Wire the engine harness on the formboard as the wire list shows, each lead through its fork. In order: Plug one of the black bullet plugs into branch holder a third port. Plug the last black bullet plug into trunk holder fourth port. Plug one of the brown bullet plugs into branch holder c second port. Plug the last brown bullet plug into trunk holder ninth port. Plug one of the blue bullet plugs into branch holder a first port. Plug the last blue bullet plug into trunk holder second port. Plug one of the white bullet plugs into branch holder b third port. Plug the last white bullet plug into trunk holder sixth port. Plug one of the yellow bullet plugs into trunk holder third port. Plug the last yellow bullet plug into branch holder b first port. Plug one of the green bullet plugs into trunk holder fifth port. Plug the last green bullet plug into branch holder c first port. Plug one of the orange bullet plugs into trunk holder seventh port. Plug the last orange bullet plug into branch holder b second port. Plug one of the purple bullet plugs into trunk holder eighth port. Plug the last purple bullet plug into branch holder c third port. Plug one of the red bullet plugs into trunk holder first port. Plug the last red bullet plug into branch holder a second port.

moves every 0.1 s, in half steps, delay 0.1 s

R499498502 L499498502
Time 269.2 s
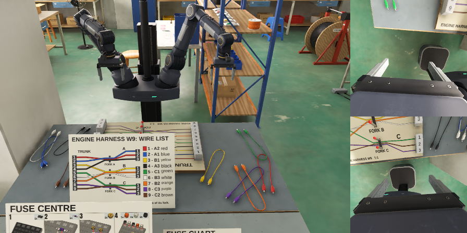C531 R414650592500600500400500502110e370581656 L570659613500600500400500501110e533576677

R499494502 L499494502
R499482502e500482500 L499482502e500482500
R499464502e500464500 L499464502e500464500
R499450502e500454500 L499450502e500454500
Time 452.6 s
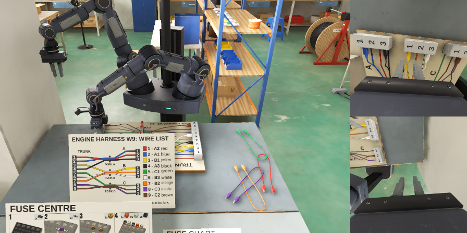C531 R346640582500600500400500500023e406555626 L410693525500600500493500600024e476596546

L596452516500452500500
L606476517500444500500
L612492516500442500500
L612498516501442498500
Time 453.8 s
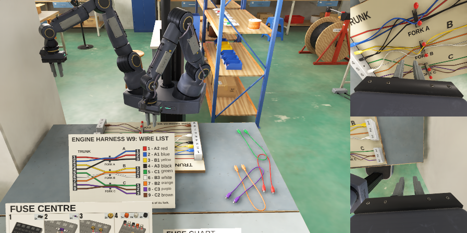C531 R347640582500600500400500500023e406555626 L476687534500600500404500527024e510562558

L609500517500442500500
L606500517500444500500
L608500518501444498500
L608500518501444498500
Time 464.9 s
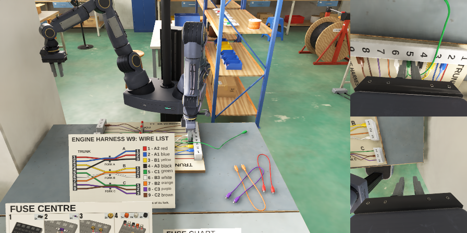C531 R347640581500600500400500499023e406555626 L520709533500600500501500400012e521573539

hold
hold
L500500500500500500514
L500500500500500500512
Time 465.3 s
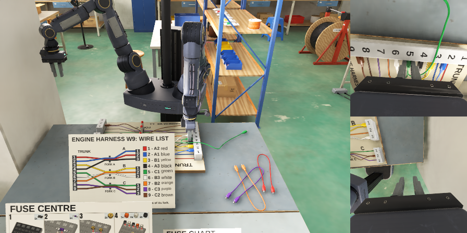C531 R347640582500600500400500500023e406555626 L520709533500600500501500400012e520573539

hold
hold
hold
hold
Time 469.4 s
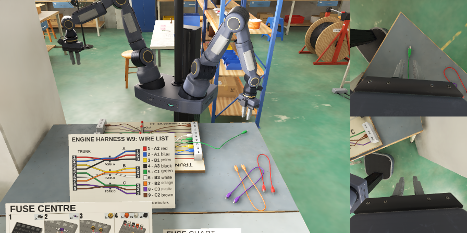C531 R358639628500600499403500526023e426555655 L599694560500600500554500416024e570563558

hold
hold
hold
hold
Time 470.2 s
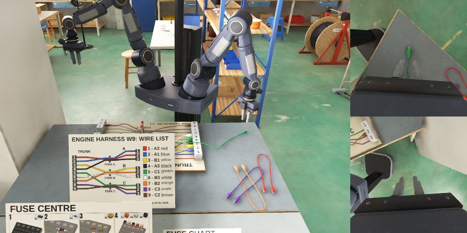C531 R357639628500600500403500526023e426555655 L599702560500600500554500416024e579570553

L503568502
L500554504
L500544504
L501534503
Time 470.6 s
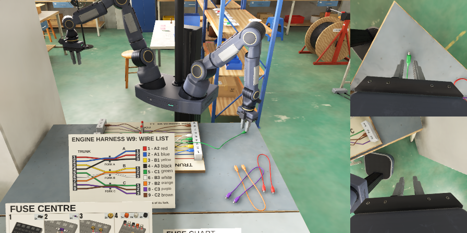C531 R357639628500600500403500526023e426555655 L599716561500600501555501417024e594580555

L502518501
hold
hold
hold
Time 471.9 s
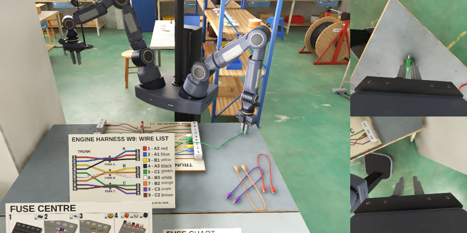C531 R357639628500600500403500526023e426555655 L599718561500600500555500417012e597582558

L498440499500504500500
L495414497500510500500
L490400497500514500500
L483408497500520500500
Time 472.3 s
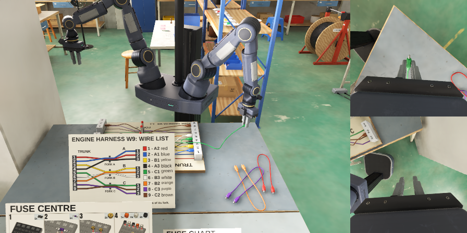C531 R357639628500600500403500526023e426555655 L598702560500600500550500413012e576568554

L479424497502526501500
L478432494502530501500
L476440493500530500500
L476448493500530500500
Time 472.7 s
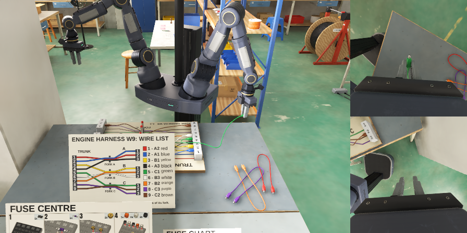C531 R357639628500600500403500526023e426555655 L594687559500600500531500405012e565556570

L478454494502530501500e511480628
L479450492502534501500e506492618
L470432489500546500500e498500632
L458416484498558499500
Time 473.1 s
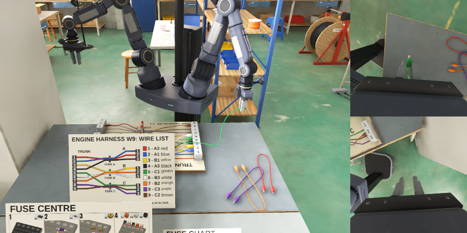C531 R357639628500600500403500526023e426555655 L588675557499600500505500400012e566554598

L453410485500562500500
L450410486500562500500
L448410485502564501500
L450416486501564503500
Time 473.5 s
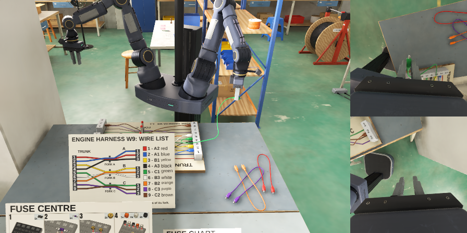C531 R357639628500600500403500526023e426555655 L578656554501600500461500408012e567560622

L453426481501566503500
L454432475501568503500
L457442471501570503500e544514489
L459452471501570503500e544510477
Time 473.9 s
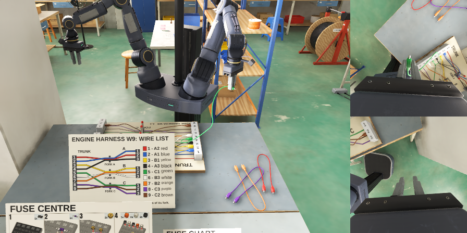C531 R357639628500600500403500526023e426555655 L568641549500600500423500436012e574564625

L465462469502570501500e537504466
L467466466502570501500
L467472466500572500500
L465476469499572502500
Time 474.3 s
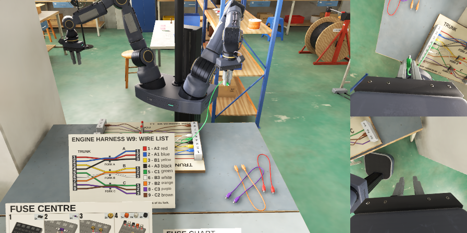C531 R357640628500600500403500526023e426555655 L561634543500600500401500483012e581565617

L458478472499568502500
L450478479500566500500
L433480490500566500500
L416482500500564500500
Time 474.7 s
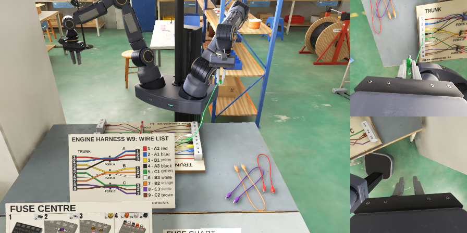C531 R357639628500600500403500526023e426555655 L550629538500600500405500533012e584564608

L399484512500554500500
L390486520501548503500
L384486526501544503500
L380486528501542503500
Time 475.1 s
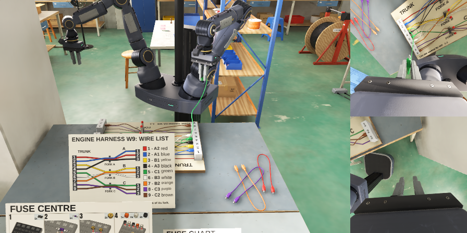C531 R357639628500600500403500526023e426555655 L531627541500600500422500562012e583562600

L382488529500540500500
L382488529499540502500
L381488531501540503500
L383488532501540503500
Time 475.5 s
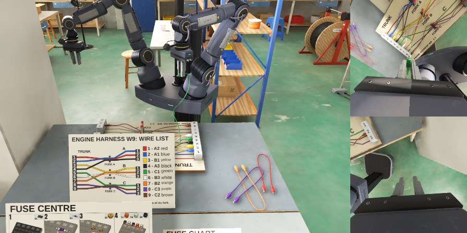C531 R357640628500600500403500526023e426555655 L502624548500600500447500585012e571556583

L386488530502540501500
L385488528502540501500
L383490532499540502500e406490455
L382494536499542502500e400494465
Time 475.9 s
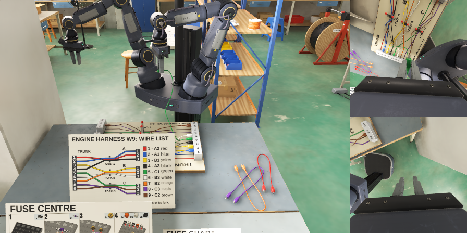C531 R357640628500600500403500526023e426555655 L478621554501600500474500597012e553554571

L386500541499544502500
L388512542501546503500
L395526542501548503500
L400536542501548503500
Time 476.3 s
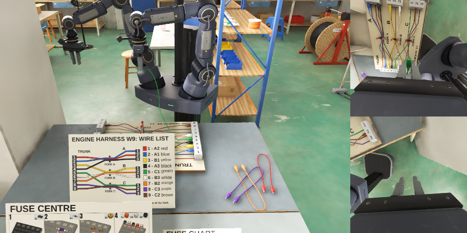C531 R357640628500600500403500526023e426555655 L453624563500600500508500600012e531555565

L405540545499548502500
L408546547499544502500
L409558546499536502500
L413570539501524503500
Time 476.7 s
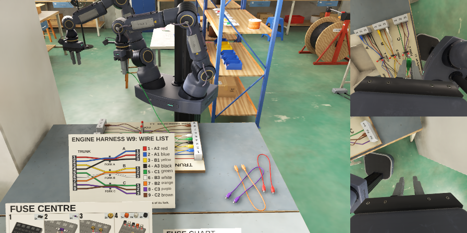C531 R357640628500600500403500526023e426555655 L433634572501600500538500592012e510561564

L416584538
L424588536499502502500
L431588533499500502500
L437590530
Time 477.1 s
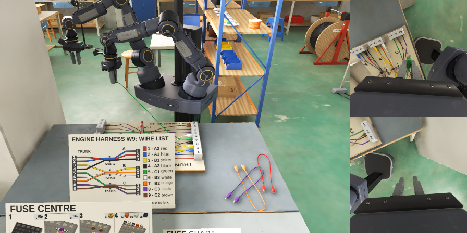C531 R357640628500600500403500526023e426555655 L416652580501600500544500590012e490571566

L449590523
L461590518
L467592515
L473588514
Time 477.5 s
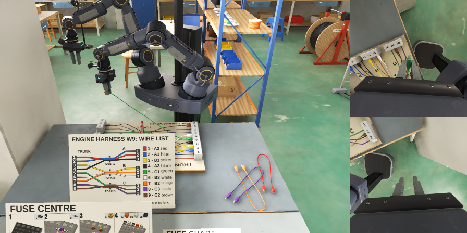C531 R357640628500600500403500526023e426555655 L407669585500600500544500590012e480580569

L478578510
L481572507
L484568507
L489564507
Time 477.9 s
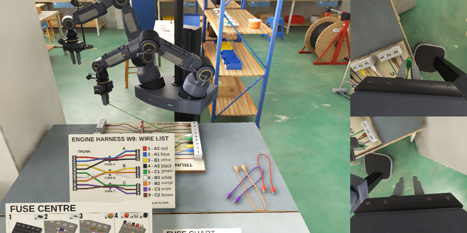C531 R357640628500600500403500526023e426555655 L402688587500600500544500590012e470593571

L491562506
L495552504
L498530503
hold
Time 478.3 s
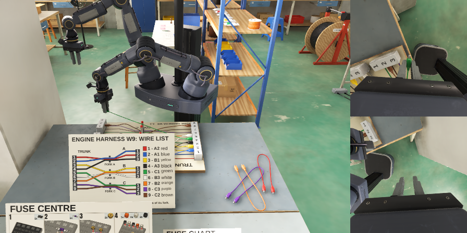C531 R357640628500600500403500526023e426555655 L400699587500600500543500590012e466599572

L502498501
hold
L503502495500498500500
L509512482500490500500
L515518464500482500500
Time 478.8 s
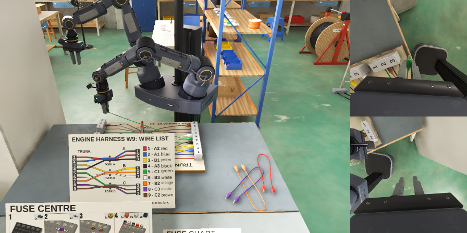C531 R357640628500600500403500526023e426555655 L400699587500600500543500590012e466600572

L524512449500476500500
L528504438500472500500
L530500434500470500500
L529500433500470500500
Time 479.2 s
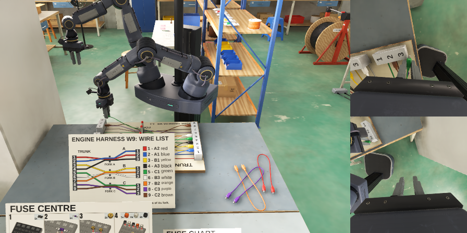C531 R357640628500600500403500526023e426555655 L405702575500600500525500597012e469598565

L527500437500470500500
L526504438500472500500
L522512452500476500500
L514522469500484500500
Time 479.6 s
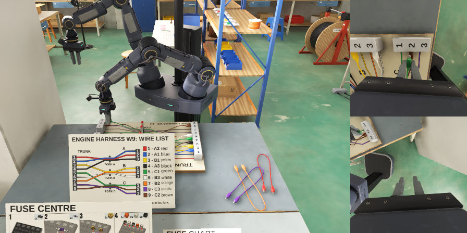C531 R357640628500600500403500526023e426555655 L409703564500600500506500600012e472596560

L507532485
L500532496
L502520501
hold
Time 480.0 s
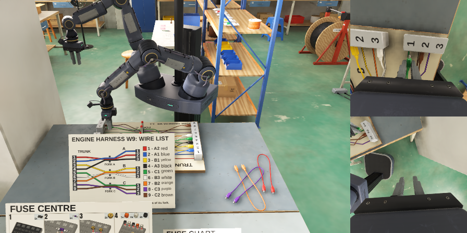C531 R357640628500600500403500526023e426555655 L411709559500600501499499600012e471600558

hold
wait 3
L502498501
L501496503
hold
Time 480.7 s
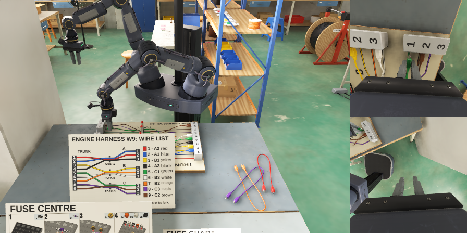C531 R357640628500600500403500526023e426555655 L411710559500600500499500600012e471600558

hold
hold
L495498501
L486498503
L484500504
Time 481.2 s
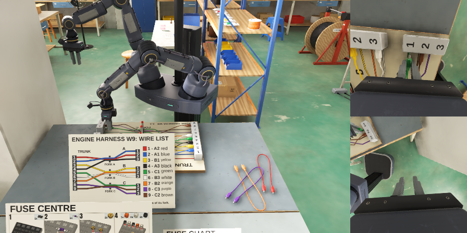C531 R357640628500600500403500526023e426555655 L410709560500600500499500600012e470601559

L485500502
L486498501
L479498499
L472498500
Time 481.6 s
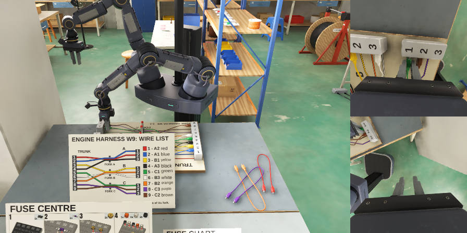C531 R357639628500600500403500526023e426555655 L408710560502600500499500600012e468604560

L470496503
L480496506
L484496507
L490496505
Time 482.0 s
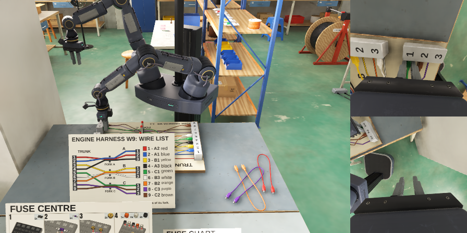C531 R357640628500600500403500526023e426555655 L406710559503600500499500600012e468605560

L496498507
L500498507
L502498508
L502498508
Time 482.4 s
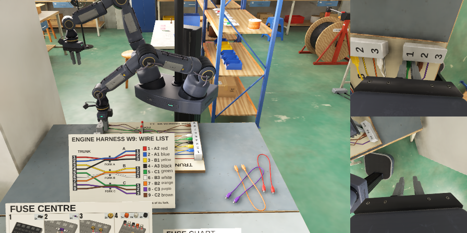C531 R357640628500600500403500526023e426555655 L405710559501600500499500600012e468604560

hold
hold
L503498502500500500500
hold
hold
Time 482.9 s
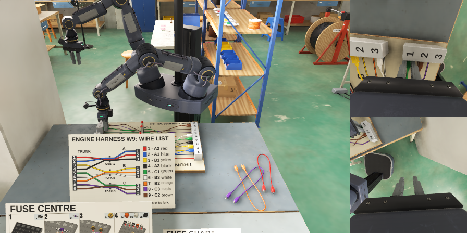C531 R357640628500600500403500526023e426555655 L406710559500600499499501600012e468604560

hold
L503498499500500500500
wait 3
L504498500500500500514
L504498500500500500512
hold
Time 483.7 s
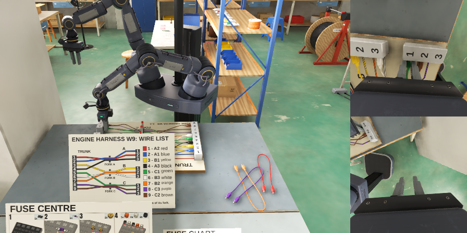C531 R357640628500600500403500526023e426555655 L406710559501600499499501600012e468604560

hold
L502492501
L501470505501502503500
L506442509
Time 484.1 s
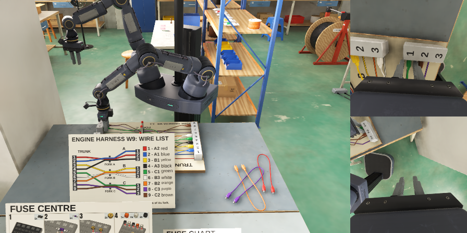C531 R357640628500600500403500526023e426555655 L406709559501600499499501600024e469602560

L519412500502504501500
L536398487500508500500
L564414468500516500500
L592442453501524498500
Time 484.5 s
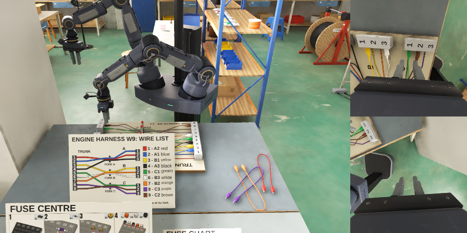C531 R357640628500600500403500526023e426555655 L411691558499600500504500600024e479587557

L608474441501530498500
L613490440500532500500
L613500440500532500500
L613502440500532500500
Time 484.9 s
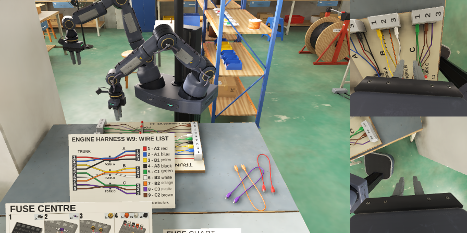C531 R357640628500600500403500526023e426555655 L430686547499600500522500597024e492579550

L614504438499532497500
L613504440499532497500
L612502442500532500500
L613498440500530500500
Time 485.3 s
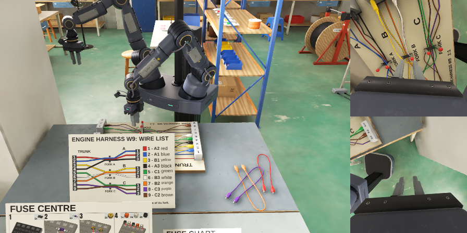C531 R357640628500600500403500526023e426555655 L453687535500600500545500590024e510574541

L616496439500532500500
L616498439500532500500
L617502438500532500500
L615502437498532499500
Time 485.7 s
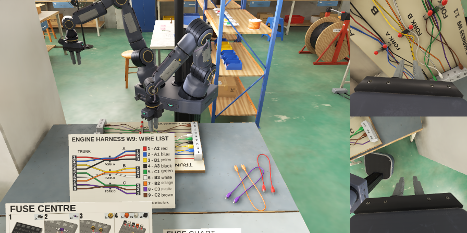C531 R357640628500600500403500526023e426555655 L480687520499600500566500575024e534571536

L617502438498532499500
L611500441500532500500
L611500441500532500500
L608502441498532499500
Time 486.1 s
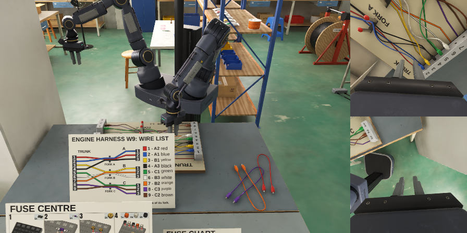C531 R357640628500600500403500526023e426555655 L504687507499600501582500558024e551571537

L611504441498532499500
L612504439500532500500
L614500435500532500500
L614500435498532499500
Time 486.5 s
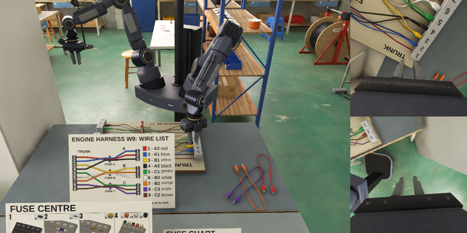C531 R357640628500600500403500526023e426555655 L527688494499600501593501537024e564574537

L607508443498530499500
L594518452498528499500
L562528467500518500500
L531532484500508500500
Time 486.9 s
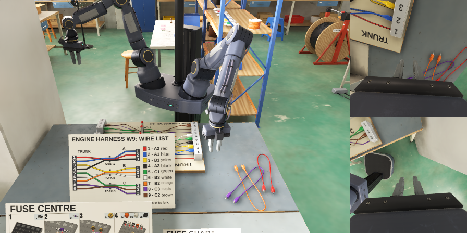C531 R357639628500600500403500526023e426555655 L548691482499600500598501517024e572580535

L509522496498504499500
hold
hold
L501498503
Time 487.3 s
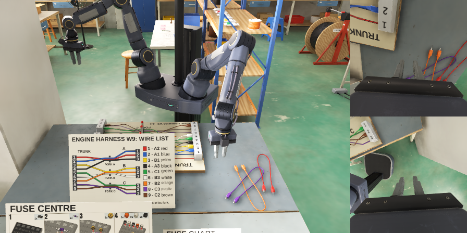C531 R357639628500600500403500526023e426555655 L551694481500600500599500515024e573582534

hold
hold
hold
L499498502
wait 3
B497504500
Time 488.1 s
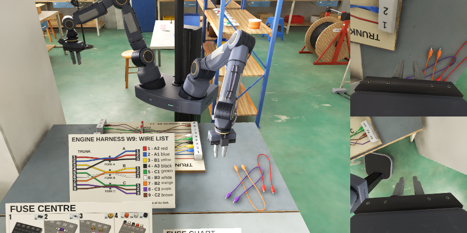C531 R357639628500600500403500526023e426555655 L550694481500600500599500515024e572582534

B489514500
L503500502 B479526501
B471536501
B468541501
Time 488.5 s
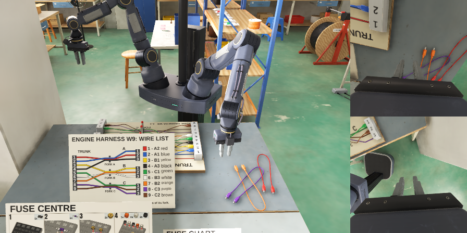C531 R369640629500600500403500526023e438555657 L563694483500600500599500515024e585582536

B469541501
B474533501
B483522501
hold
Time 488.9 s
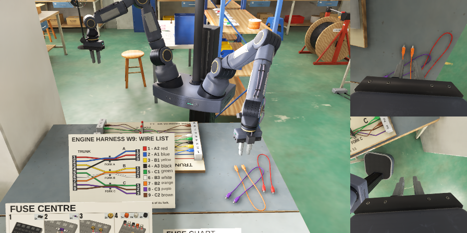C531 R388639631499600500403500525023e455555659 L581695486499600500599501515024e602582538

hold
hold
hold
hold
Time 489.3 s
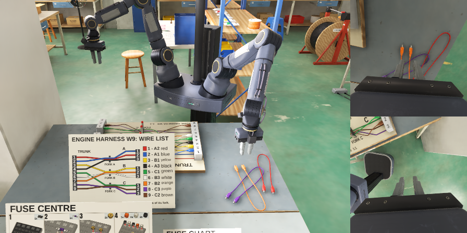C531 R387640631500600500403500525023e456555659 L580694485500600500599500515024e603582538

hold
hold
hold
L501526505496500500500
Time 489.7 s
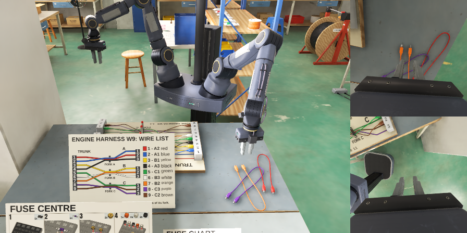C531 R387640631500600500403500525023e456555659 L581694485500600500599500515024e603582539

L505554508489500498500
L508570507488498497500
L509570505489498498500
L505562503
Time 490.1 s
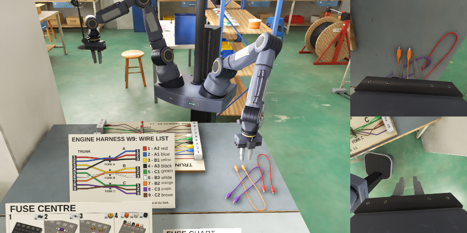C531 R387639631500600500403500525023e456555659 L582708486501600493599500516024e602587534

L502552504
L501542503498500499500
L502534501
L502518501
